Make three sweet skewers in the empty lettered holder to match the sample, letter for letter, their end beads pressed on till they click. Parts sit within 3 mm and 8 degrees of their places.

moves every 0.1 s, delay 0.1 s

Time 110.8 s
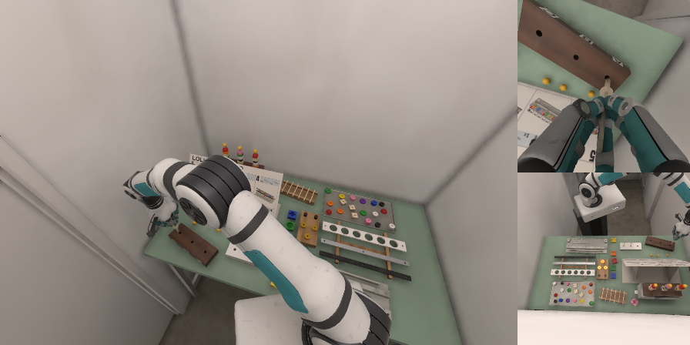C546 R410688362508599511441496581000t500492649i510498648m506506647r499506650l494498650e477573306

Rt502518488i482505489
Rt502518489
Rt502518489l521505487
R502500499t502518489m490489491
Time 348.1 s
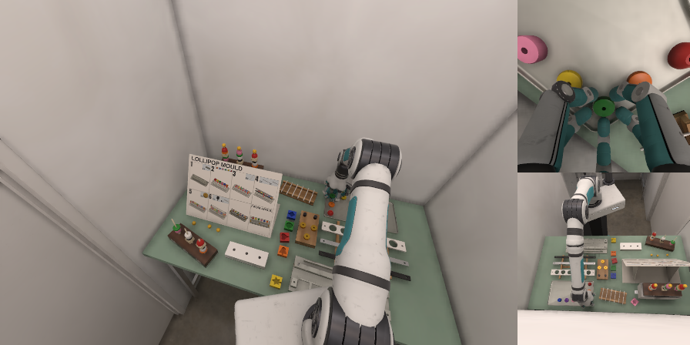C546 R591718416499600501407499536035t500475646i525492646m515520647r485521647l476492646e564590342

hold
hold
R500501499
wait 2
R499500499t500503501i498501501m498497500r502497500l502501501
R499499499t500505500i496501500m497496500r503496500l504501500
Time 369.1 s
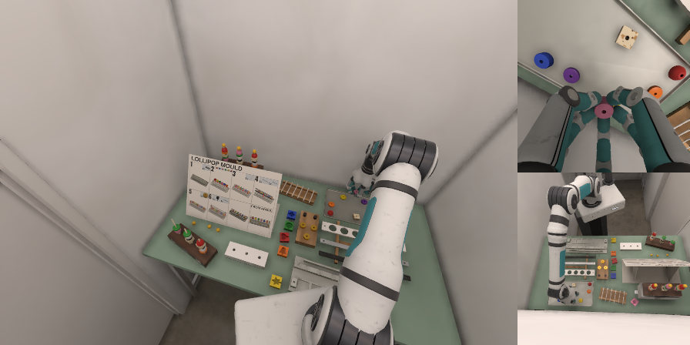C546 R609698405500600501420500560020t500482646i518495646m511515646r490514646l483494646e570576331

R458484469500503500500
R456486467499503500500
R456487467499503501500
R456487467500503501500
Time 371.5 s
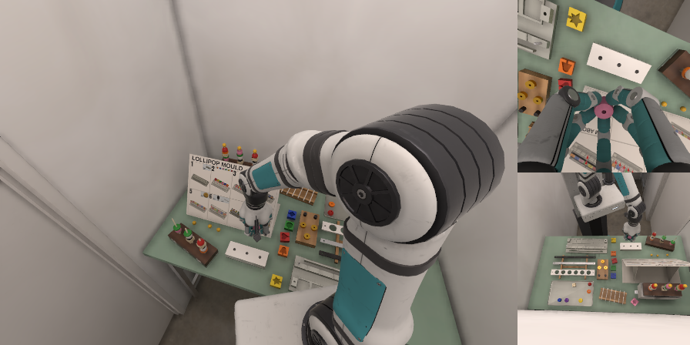C546 R487671345501600500439500579020t500482646i518494646m511514646r490514646l483495647e525537283

R445497503500503501500
R445498506500503501500
R445499507500503501500
R445499507500503501500
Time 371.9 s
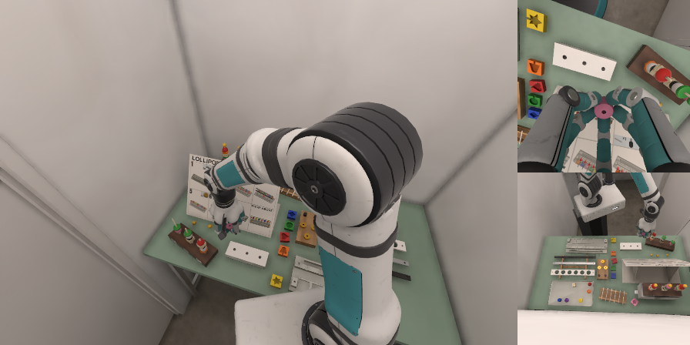C546 R464671347501600500443500582020t500482646i518494646m511514646r490514646l483495647e515541289

R446499507500503501500
R447498507500502501500
R451498506500502501500i486505491m490488492r507487492l515504491
R457498504500503501500
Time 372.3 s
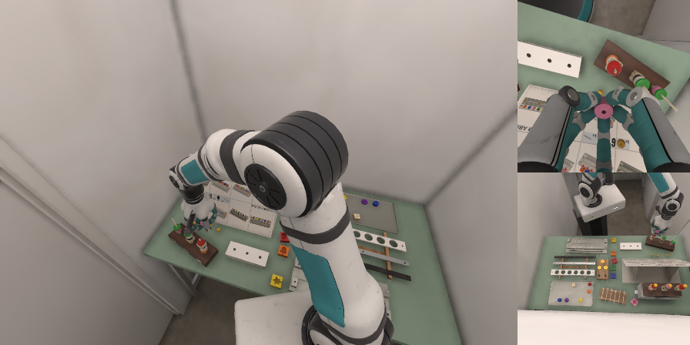C546 R441670350501600500446500584020t500482646i517494646m511514646r490514646l483495647e503547295

R464499503
R471499502500501501500
R479499502500501501500
R486499501
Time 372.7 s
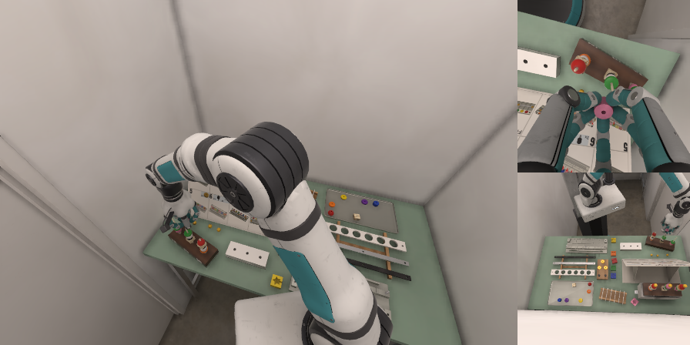C546 R428670351500600500448500585019t500482646i517495646m510515646r489514646l483494646e495553298

R493499500i486504492r509488492
hold
hold
hold
hold
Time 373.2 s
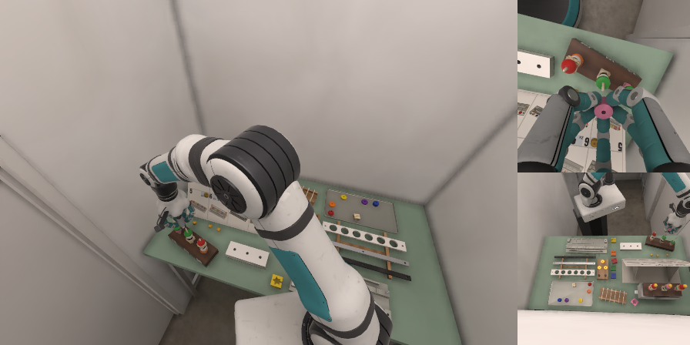C546 R425670352500600500448500585019t500482646i517495646m510515646r489514646l483494646e494553298

hold
R502499499
R503499499
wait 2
Ri486503493m492488492l515506491
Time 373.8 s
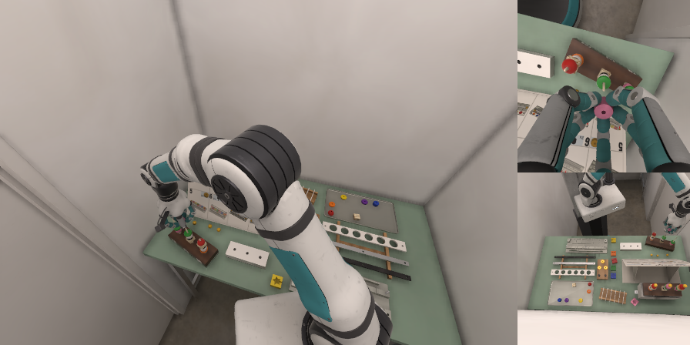C546 R426670352500600500448500585019t500482646i517495646m510515646r489514646l483494646e494553298

hold
R501501500
R501504500
R501509500
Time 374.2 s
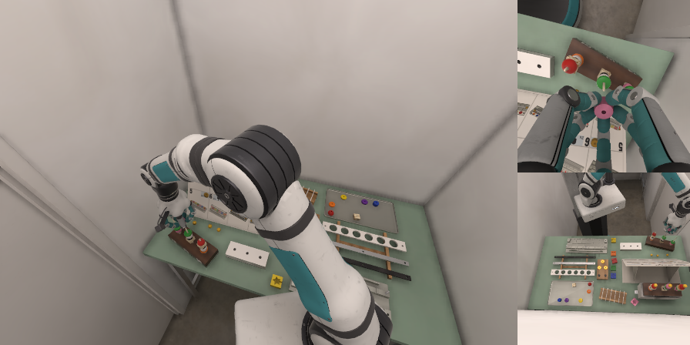C546 R426671352500600500448500585019t500482646i517494646m511514646r490514646l483495646e494554299

R501512499
R501513499
R501513499
R501511499
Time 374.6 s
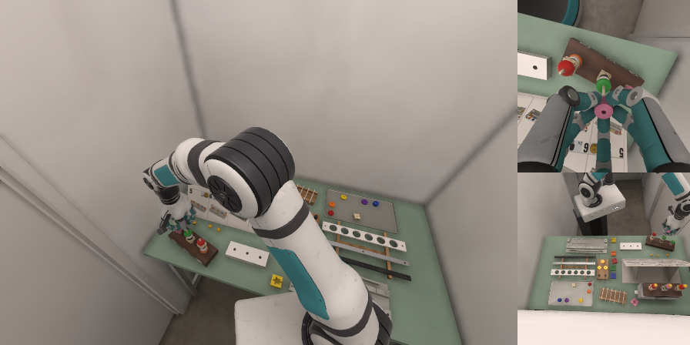C546 R426677352500600500448500585019t500482646i517494646m511514646r490514646l483495646e492556300

R501509499
R502507499i486504492l516504491
R502505499
R501503499
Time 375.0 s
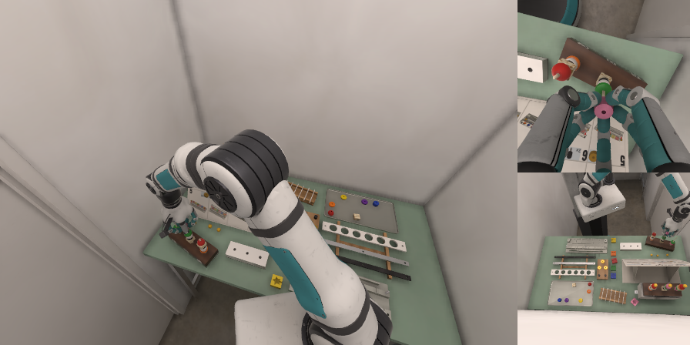C546 R426681352500600500448500585019t500482646i518494646m511514646r490514646l483494646e491557301

R501501499
hold
R501499500
hold
hold
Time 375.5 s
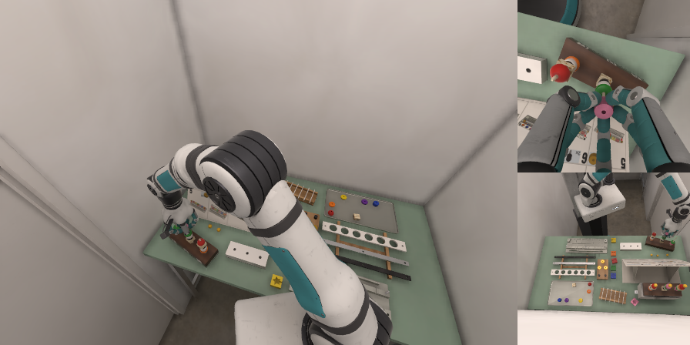C546 R426682352500600500448500585019t500482646i518494646m511514646r490514646l483494646e490558302

R501501499
R501504498
R501508499
R502510499
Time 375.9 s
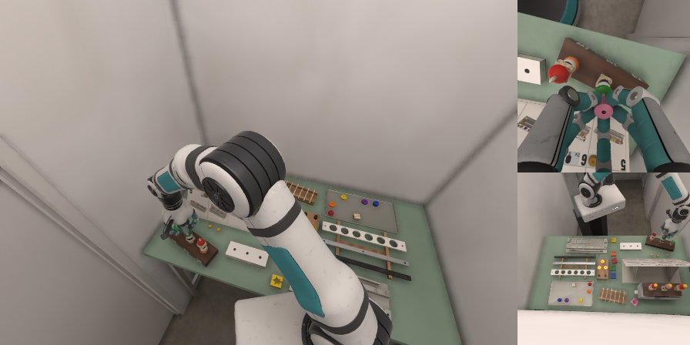C546 R425684352500600500448500585019t500482646i518494646m511514646r490514646l483494646e489558302

R502510499
R502507499
R501504500
R501502499
